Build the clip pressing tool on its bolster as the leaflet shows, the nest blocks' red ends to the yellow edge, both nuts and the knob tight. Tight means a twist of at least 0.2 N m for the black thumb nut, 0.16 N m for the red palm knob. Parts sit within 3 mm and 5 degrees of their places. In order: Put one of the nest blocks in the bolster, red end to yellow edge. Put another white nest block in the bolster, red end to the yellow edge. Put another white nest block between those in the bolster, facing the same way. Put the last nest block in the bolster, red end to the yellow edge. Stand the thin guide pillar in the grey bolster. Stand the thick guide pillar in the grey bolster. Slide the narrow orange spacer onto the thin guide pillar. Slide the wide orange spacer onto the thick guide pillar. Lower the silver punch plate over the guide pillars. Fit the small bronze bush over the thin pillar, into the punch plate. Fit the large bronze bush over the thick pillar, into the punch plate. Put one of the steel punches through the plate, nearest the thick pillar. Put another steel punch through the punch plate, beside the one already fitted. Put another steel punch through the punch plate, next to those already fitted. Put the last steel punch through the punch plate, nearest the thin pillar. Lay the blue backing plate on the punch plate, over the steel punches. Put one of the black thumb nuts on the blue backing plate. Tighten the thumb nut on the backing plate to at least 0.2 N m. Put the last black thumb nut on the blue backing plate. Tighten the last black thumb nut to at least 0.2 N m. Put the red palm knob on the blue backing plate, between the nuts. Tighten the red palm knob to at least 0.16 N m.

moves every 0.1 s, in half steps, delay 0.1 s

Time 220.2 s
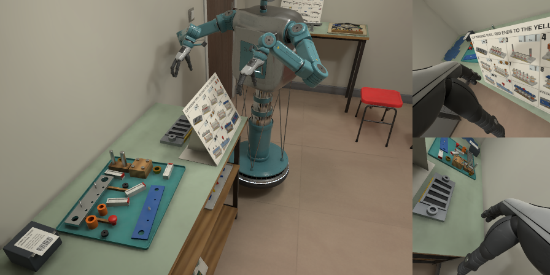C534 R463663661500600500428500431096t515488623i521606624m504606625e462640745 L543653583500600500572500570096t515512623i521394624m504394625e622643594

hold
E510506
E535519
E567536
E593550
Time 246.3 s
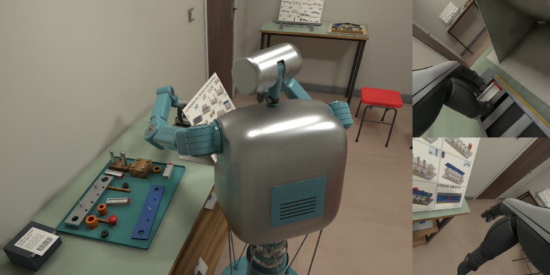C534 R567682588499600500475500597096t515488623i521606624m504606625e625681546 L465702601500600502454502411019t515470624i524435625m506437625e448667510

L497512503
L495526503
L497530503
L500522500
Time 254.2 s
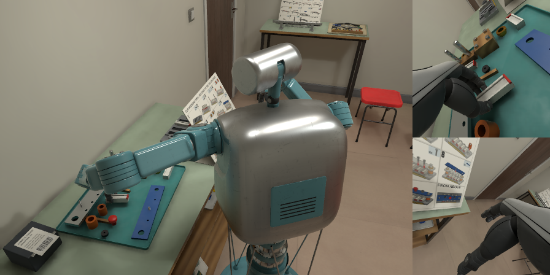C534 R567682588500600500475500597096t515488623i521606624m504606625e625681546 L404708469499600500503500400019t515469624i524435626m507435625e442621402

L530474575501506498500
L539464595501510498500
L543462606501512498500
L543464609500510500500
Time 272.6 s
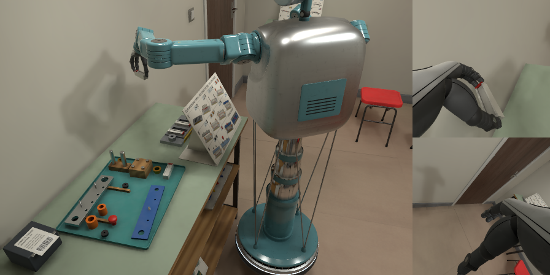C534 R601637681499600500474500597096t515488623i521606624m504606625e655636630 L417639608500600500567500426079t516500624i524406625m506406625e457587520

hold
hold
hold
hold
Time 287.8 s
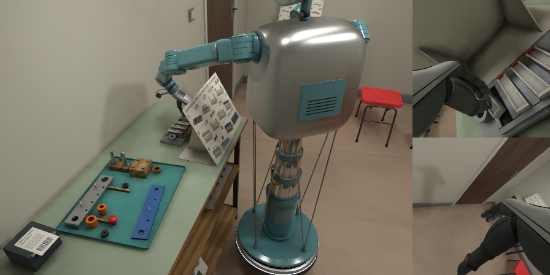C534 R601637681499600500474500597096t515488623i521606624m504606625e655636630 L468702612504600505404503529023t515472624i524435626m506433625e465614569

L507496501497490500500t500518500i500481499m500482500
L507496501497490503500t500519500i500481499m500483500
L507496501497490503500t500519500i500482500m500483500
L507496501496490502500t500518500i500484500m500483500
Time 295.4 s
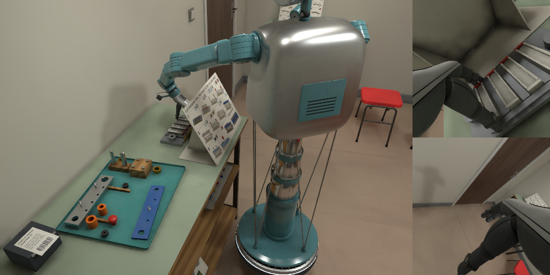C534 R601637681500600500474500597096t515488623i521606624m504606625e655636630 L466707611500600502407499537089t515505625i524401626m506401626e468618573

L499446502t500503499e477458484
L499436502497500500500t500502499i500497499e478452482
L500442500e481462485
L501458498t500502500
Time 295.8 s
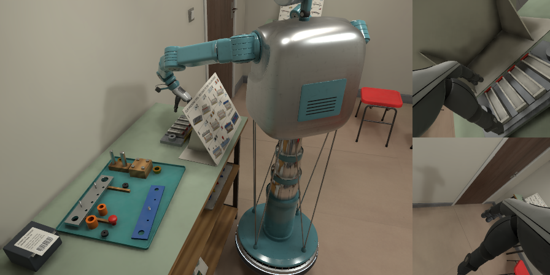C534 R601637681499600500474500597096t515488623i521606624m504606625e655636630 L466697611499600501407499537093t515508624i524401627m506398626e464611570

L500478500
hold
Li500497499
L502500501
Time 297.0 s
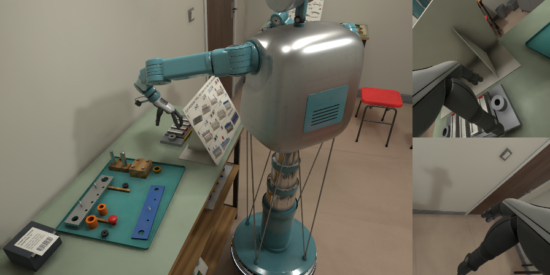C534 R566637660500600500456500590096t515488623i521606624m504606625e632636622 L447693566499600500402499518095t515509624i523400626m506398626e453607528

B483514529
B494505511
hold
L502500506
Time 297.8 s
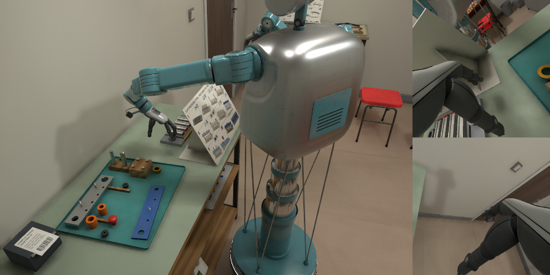C534 R555637651499600500450500586096t515488623i521606624m504606625e621636616 L443693548499600500401499511095t515509624i523400626m506398626e451607506

hold
hold
hold
L497500500500498500500t500499501i500496499
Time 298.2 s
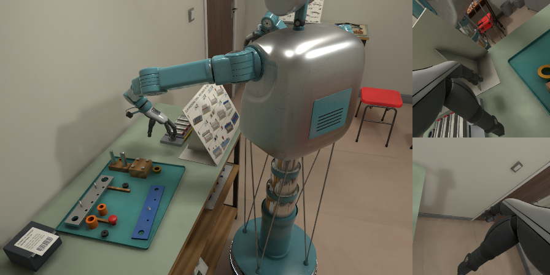C534 R555637651499600500450500586096t515488623i521606624m504606625e621636616 L443693548499600500401499511095t515509624i523400626m506398626e451607506

L485498493500482500500t500492501i500501499m500506500
L468494483500462500500t500487500i500508499m500511499
L451492474500440500500t500489500i500510500m500511500
L439492467500424500500i500510500m500512500
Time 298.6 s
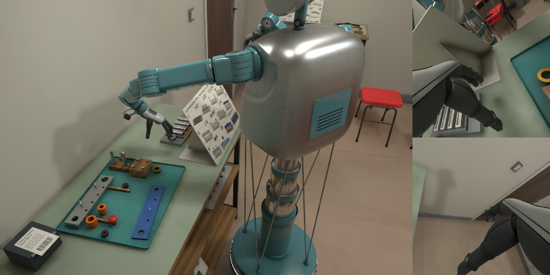C534 R555637651499600500450500586096t515488623i521606624m504606625e621636616 L439692546499600500400499492078t515499626i523406626m506406625e451607503

L430488464500416500500t500495499i500511500m500512500
L427486464502416499500t500490500i500510500m500512500e499486444
L428486466503416500500t500489500i500510500m500512500
L430486464501414502500t500490500i500511500m500510500
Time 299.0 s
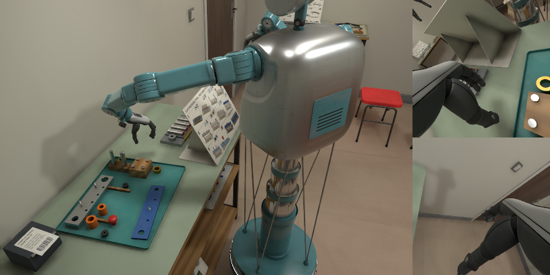C534 R555637651499600500450500586096t515488623i521606624m504606625e621636616 L422689538500600500429500430052t515488625i523420626m506422625e450605488

L430486464500414500500t500491500i500505500m500505500
L429488467500414500500t500492500i500505500m500503500
L429490467500414500500t500497499i500504499m500504499
L429494467501416502500t500499500i500503500m500501500
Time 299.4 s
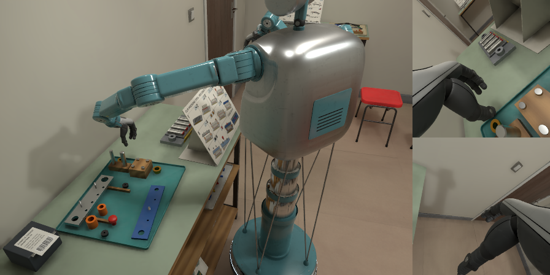C534 R555637651499600500450500586096t515488623i521606624m504606625e621636616 L407686531500600499486499401036t515479625i523428626m506429625e452602476

L432504468501418502500t500497500i500502500m500501500
L439514470500422500500t500490498i500505499m500503499
L451518476500436500500t500499500i501500500m500499500
L465516483501456502500
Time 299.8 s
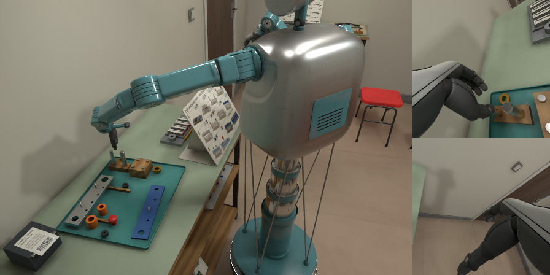C534 R555637651499600500450500586096t515488623i521606624m504606625e621636616 L395688525501600500536500407027t515474624i523432625m506431624e452601473

L481510491500478503500
Li500499500
hold
L500500500500500500500
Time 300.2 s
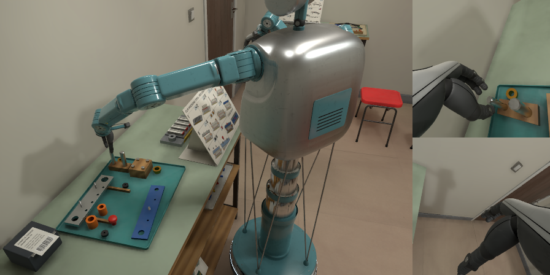C534 R555637651499600500450500586096t515488623i521606624m504606625e621636616 L391689524500600500550500413034t515478624i524429625m506429625e453602473

hold
L502502499
L503518500
L502534503
L501540502
L500536500
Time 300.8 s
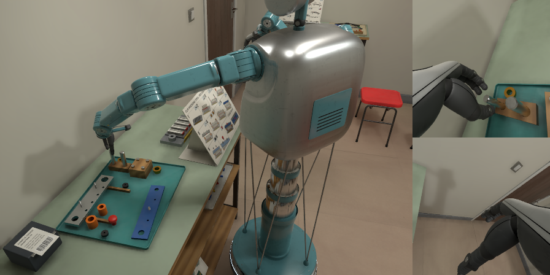C534 R555637651499600500450500586096t515488623i521606624m504606625e621636616 L391693524500600500550500413034t515478624i524429625m506429625e452604474

L500520500
L500506500
hold
hold
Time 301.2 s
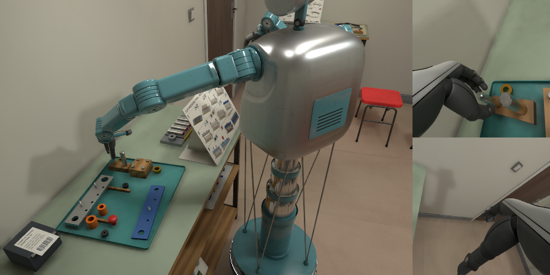C534 R555637651499600500450500586096t515488623i521606624m504606625e621636616 L391698524500600500550500413034t515478624i524429625m506429625e452607477

Lt500495500i500505500m500504500
hold
Lt500495500i500505500m500504500
Lt500495500i500505500m500504500
Lt500496500i500505500m500504500
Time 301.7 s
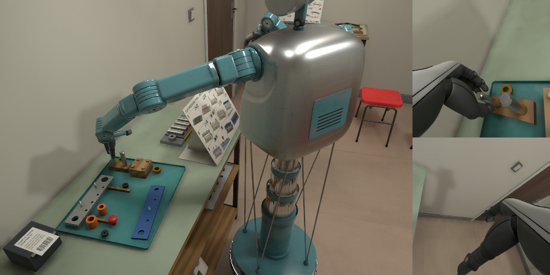C534 R555637651499600500450500586096t515488623i521606624m504606625e621636616 L391698524500600500550500413025t515473624i524434625m506433625e452607477

Lt500496500i500506500m500504500
Lt500496500i500506500m500504500
Lt500495500i500506500m500504500
Lt500495500i500506500m500504500
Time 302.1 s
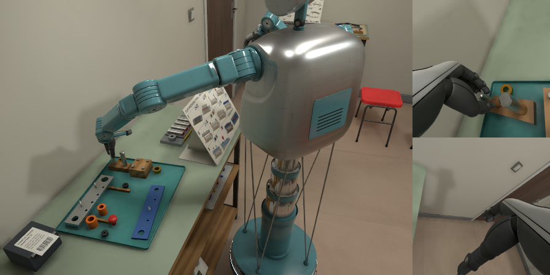C534 R555637651499600500450500586096t515488623i521606624m504606625e621636616 L391698524500600500550500413014t516468625i524441626m506437625e452607477

Lt499500500i499501500m500505501
Lt500496499i499503499m500501500
Lt501486495i498507497m500504497
Lt502481493i498509497m500506496
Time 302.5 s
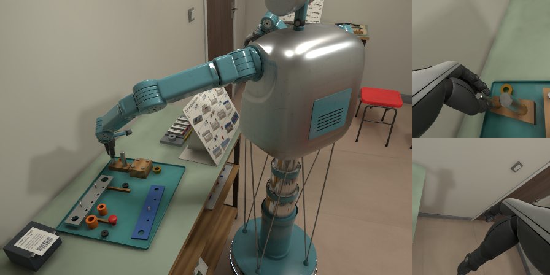C534 R555637651499600500450500586096t515488623i521606624m504606625e621636616 L391697524500600500550500413010t515467625i524444626m506441626e452607476

Lt502483494
Li498509497m499508497
L500498500
L500494500e501500494
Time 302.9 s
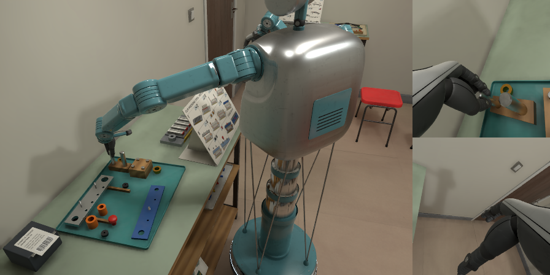C534 R555637651499600500450500586096t515488623i521606624m504606625e621636616 L391698524500600500550500413007t515464624i524445626m506440625e452607477

L500482500e502494486
L500468500e503480480
L500458500e500472480
L501456502t502483494m500508496e500474480
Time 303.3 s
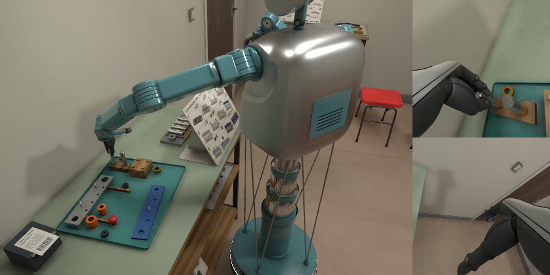C534 R555637651499600500450500586096t515488623i521606624m504606625e621636616 L391694524500600500550500413006t515464624i524445626m506441625e453605474

L501466502t502481493i498509496m500509495e503482483
Lt503479492i498511496m500510495
Lt503478491i497511495m500511495
L500500500
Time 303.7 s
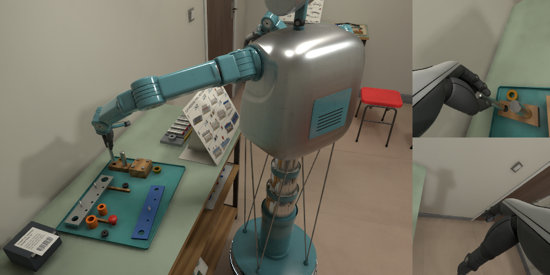C534 R555637651499600500450500586096t515488623i521606624m504606625e621636616 L392688524500600500550500413006t515464624i524446625m506441625e453602471

Li497509496
L511498509500506500500
L530496525500516500500
L553494543500528500500
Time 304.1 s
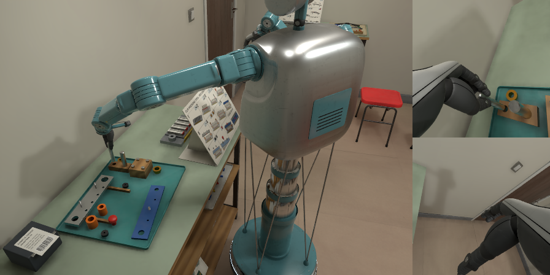C534 R555637651499600500450500586096t515488623i521606624m504606625e621636616 L392688525500600500548500412005t515463624i524446625m507440625e453601471

L577494558500538500500
L590496570502544499500
L594498575502546499500
L595498577502548499500
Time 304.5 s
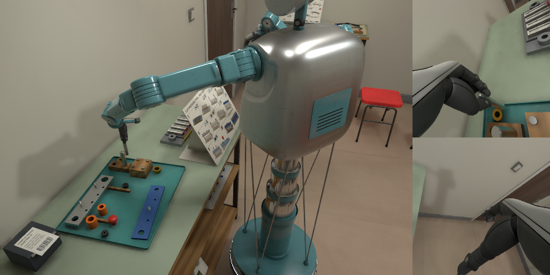C534 R555637651499600500450500586096t515488623i521606624m504606625e621636616 L407687536500600500524500403005t515463624i524446625m507440625e453600470

L598494575502548499500m499512494
L600492573502548499500
L597490576502548499500e489508543
L592492576502548499500
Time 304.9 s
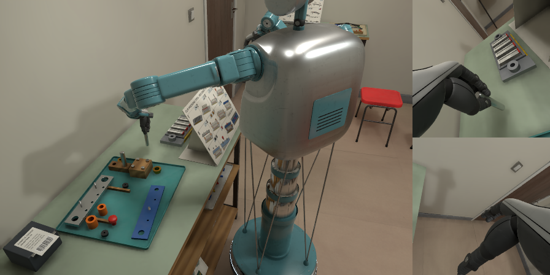C534 R555637651500600500450500586096t515488623i521606624m504606625e621636616 L428686552500600501489501401005t515463624i524446625m506440625e452602474

L590494573502546499500
L579496561502540499500
L561496547500530500500
L537498527500518500500
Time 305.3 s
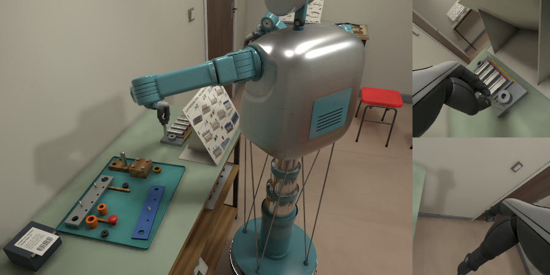C534 R555637651500600500450500586096t515488623i521606624m504606625e621636616 L447685567501600502457502410005t515463624i524446625m506440625e450605485

L517498513
L504500502502502499500
hold
hold
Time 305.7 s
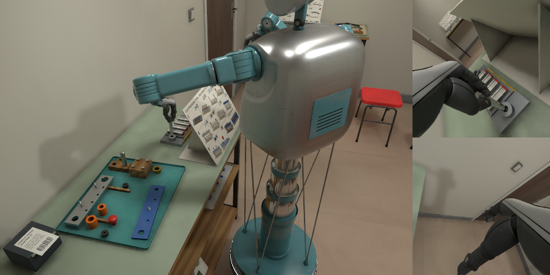C534 R555637651499600500450500586096t515488623i521606624m504606625e621636616 L452685571501600502449502414005t515463624i524446625m506440625e450606489

hold
L499510496
L498522494503500500500
L500524497t503480492m500513493
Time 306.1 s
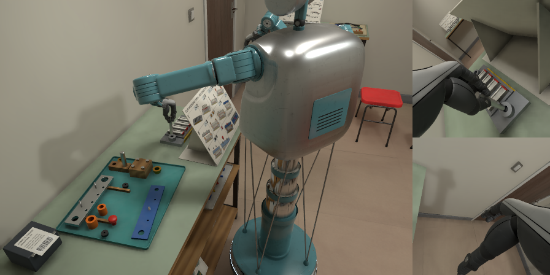C534 R555637651499600500450500586096t515488623i521606624m504606625e621636616 L452686571501600502449503414005t515463624i524446625m506440625e450607488

L502524499
L503524500
L502526499
L500516500
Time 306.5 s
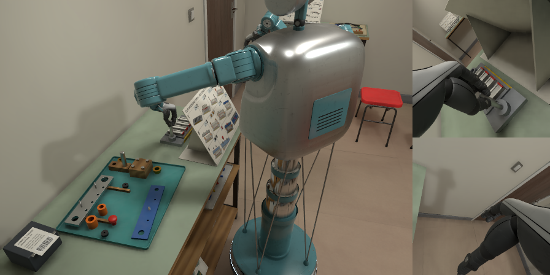C534 R555637651499600500450500586096t515488623i521606624m504606625e621636616 L452691570501600503449504414005t515463624i524446625m507440625e451609489

hold
hold
hold
Lt502489496i499505498m499507497
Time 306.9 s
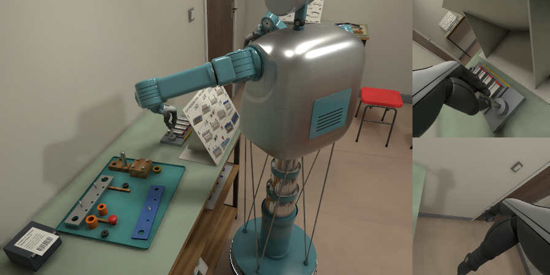C534 R555637651499600500450500586096t515488623i521606624m504606625e621636616 L452693570501600503449504414005t515463624i524446625m507440625e451611490

Lt500501500i500501500m500501500
L500500500i500499500m500499500
Lt500501500i500498500m501498500
Lt500501500i500497500m500498500
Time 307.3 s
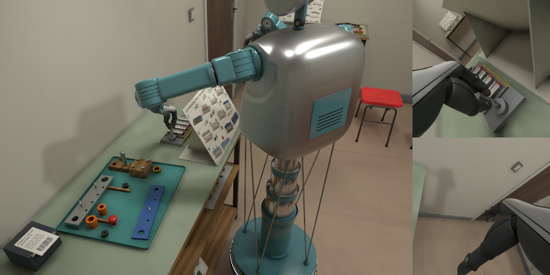C534 R555637651499600500450500586096t515488623i521606624m504606625e621636616 L452693570501600503449504414009t515466624i524445625m507438625e451611490

Lt500502500i500497500m500498500
Lt500508500i500488500m500491500
Lt500513500i500484500m500487500
hold
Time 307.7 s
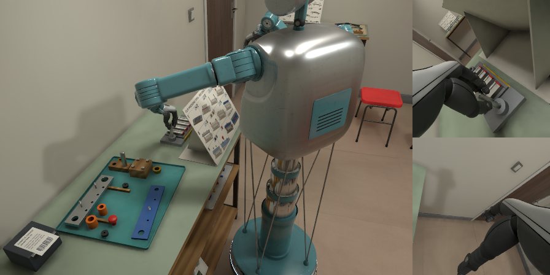C534 R555637651499600500450500586096t515488623i521606624m504606625e621636616 L452693570501600503449504414021t515470624i524437625m507432625e451611490

Lm499496500
Lm499501500
Lm500502500
L500486500e498488497
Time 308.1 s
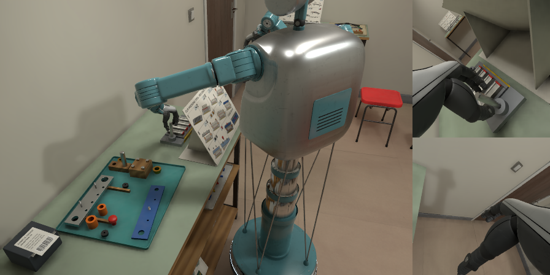C534 R555637651499600500450500586096t515488623i521606624m504606625e621636616 L452693570501600503449504414038t515479624i524427625m506426625e451611490

L500460500e495474489
L490446490500492500500e496468471
L473446470499476498500e499464451
L447462444499456498500
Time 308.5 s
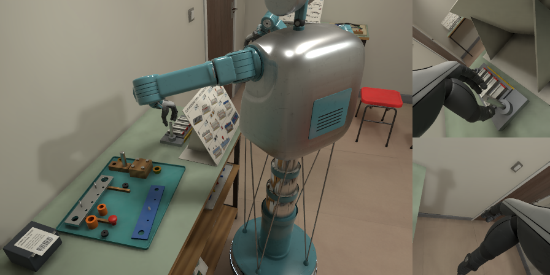C534 R555637651499600500450500586096t515488623i521606624m504606625e621636616 L451685569501600504453504412038t515479624i524427625m507426625e450606487

L427490422498438497500
L414510412498428497500
L412516408497424500500
L410516407497424500500
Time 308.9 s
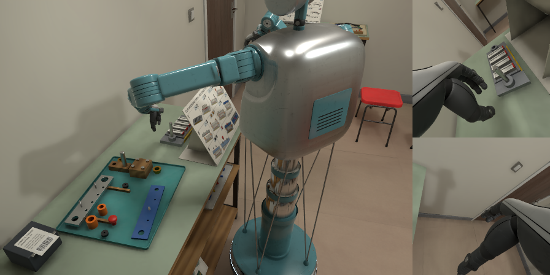C534 R555637651499600500450500586096t515488623i521606624m504606625e621636616 L435683552501600502498502400038t515479624i524427625m507426625e452600472

L409516408497424500500
L406518405497426500500
L408516406498426501500
L419514415498434501500
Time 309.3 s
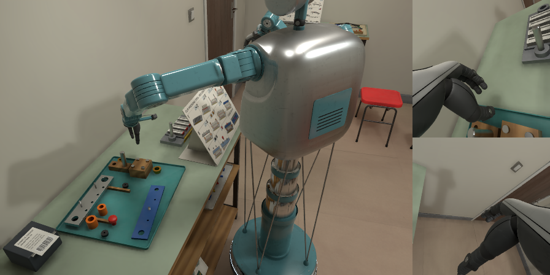C534 R555637651499600500450500586096t515488623i521606624m504606625e621636616 L415687532501600501551500414038t515479624i524427625m507426625e456596462

L440508437498450501500
L462504461498468501500
L483502483498484501500
hold
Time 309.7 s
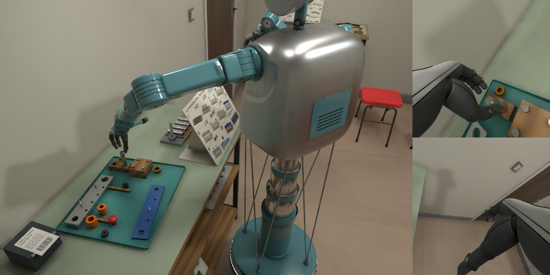C534 R555637651499600500450500586096t515488623i521606624m504606625e621636616 L404688520500600500576500435038t515479624i524427625m507426625e457595460

hold
hold
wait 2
L500500503
hold
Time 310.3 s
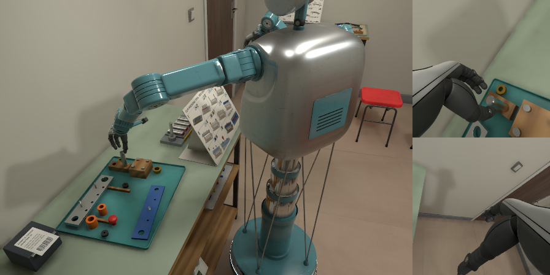C534 R555637651499600500450500586096t515488623i521606624m504606625e621636616 L404689520500600500577500436038t515479624i524427625m507426625e457595460

hold
hold
L502518499
L503536500
L503542500
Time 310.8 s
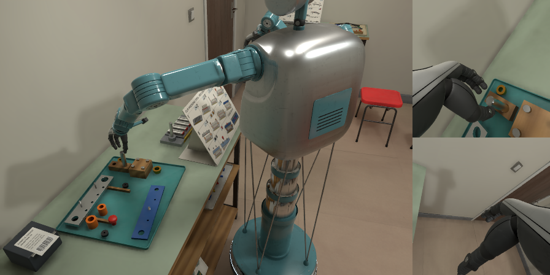C534 R555637651499600500450500586096t515488623i521606624m504606625e621636616 L404690521500600500577500436038t515479624i524427625m507426625e457596461

L503536500
L502520499
L500506500500502500500
hold
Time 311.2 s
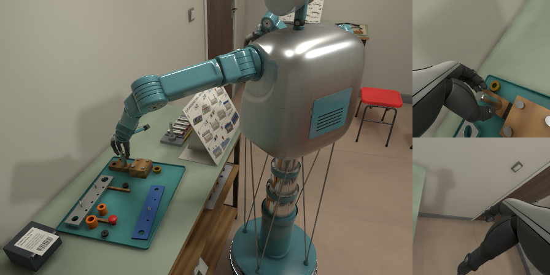C534 R555637651499600500450500586096t515488623i521606624m504606625e621636616 L404697521500600500576500436038t515479624i524427625m507426625e455599464

hold
Lt501498500i499503500m500503500
Lt501496500i499505500m500505500
Li500505500m500505500
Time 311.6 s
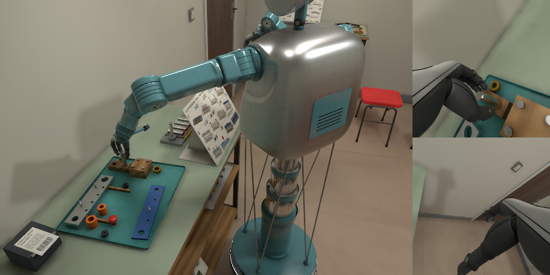C534 R555637651499600500450500586096t515488623i521606624m504606625e621636616 L404697521500600500576500435035t515478624i524429625m507428625e455599465

Lt500496500i500505500m500505500
Lt500497500i500505500m500505500
Lt500497500i500505500m500505500
Lt500497500i500505500m500505500
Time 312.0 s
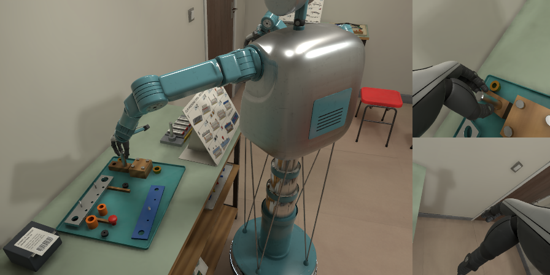C534 R555637651499600500450500586096t515488623i521606624m504606625e621636616 L404697521500600500576500435024t515474624i524435625m507435625e455599465

Lt500496500i500505500m500505500
Lt500496500i500505500m500505500
Lt500496500i500505500m500506500
Lt500501500i500506500m500500499
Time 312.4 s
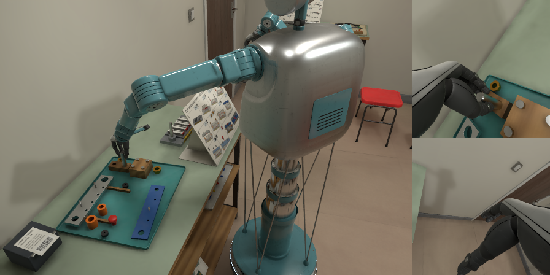C534 R555637651499600500450500586096t515488623i521606624m504606625e621636616 L404697521500600500576500435016t516471624i524441626m507439626e455599465

Lt500495499i500502499m499503498
Lt501485495i499505497m499508496
Lt502479494i498507497m499510496
Lt502481494
